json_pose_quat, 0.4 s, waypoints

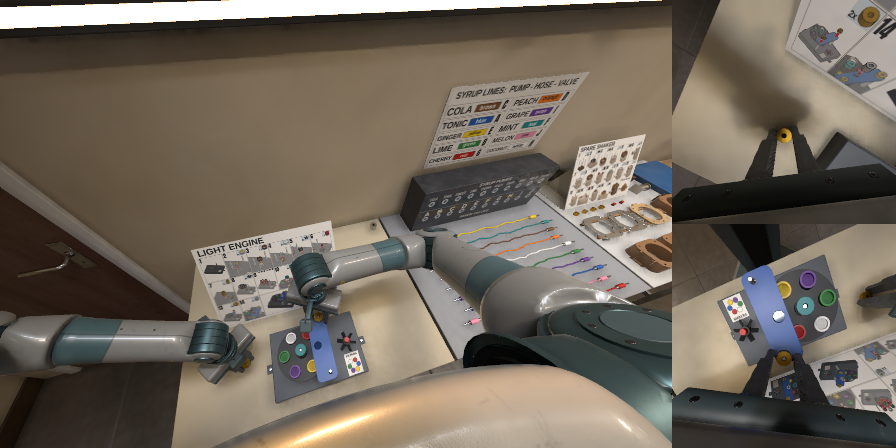R 353 -33 132, -1 0 -100, 51 86 0, 37. L 322 210 17, -1 0 -100, 63 -78 -1, 27. Base. Camera 130 -21 811, 62 -18 -76, -28 -96 0
{"right": {"position": [0.353, -0.033, 0.132], "rotation": [0.005, -0.266, -0.964, 0.001], "gripper": 0.037}, "left": {"position": [0.322, 0.210, 0.017], "rotation": [0.002, -0.942, -0.335, 0.003], "gripper": 0.027}, "base": [0.000, 0.000, 0.000]}

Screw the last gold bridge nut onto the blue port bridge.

{"right": {"position": [0.354, -0.035, 0.148], "gripper": 0.035}, "left": {"position": [0.320, 0.204, 0.071], "rotation": [0.001, -0.942, -0.335, 0.003], "gripper": 0.017}, "base": [0.001, 0.000, 0.000]}
